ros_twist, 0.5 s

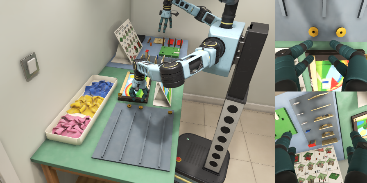R 495 -252 321, 0 0 -100, 0 100 0, 112, tips 19 -66 131, 19 66 131, -19 66 131, -19 -66 131. L 402 320 69, 2 -3 -100, 95 32 1, 32, tips 19 24 131, 19 -24 131, -19 -24 131, -19 24 131. Base. Camera -69 1231 798, 39 -74 -56, -88 -48 2

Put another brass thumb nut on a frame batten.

right_twist: {linear: {x: 0.000, y: 0.000, z: 0.000}, angular: {x: 0.00, y: 0.00, z: 0.00}}
right_gripper: {position: 0.112}
right_thumb: {thumb_x: 0.000, thumb_y: 0.000, thumb_z: 0.000}
right_index: {index_x: 0.000, index_y: 0.000, index_z: 0.000}
right_middle: {middle_x: 0.000, middle_y: 0.000, middle_z: 0.000}
right_ring: {ring_x: 0.000, ring_y: 0.000, ring_z: 0.000}
left_twist: {linear: {x: -0.022, y: 0.004, z: -0.002}, angular: {x: 0.03, y: 0.01, z: 0.00}}
left_gripper: {position: 0.032}
left_thumb: {thumb_x: 0.000, thumb_y: 0.000, thumb_z: 0.000}
left_index: {index_x: 0.000, index_y: 0.000, index_z: 0.000}
left_middle: {middle_x: 0.000, middle_y: 0.000, middle_z: 0.000}
left_ring: {ring_x: 0.000, ring_y: 0.000, ring_z: 0.000}
cmd_vel: {linear: {x: 0.000, y: 0.000}, angular: {z: 0.000}}
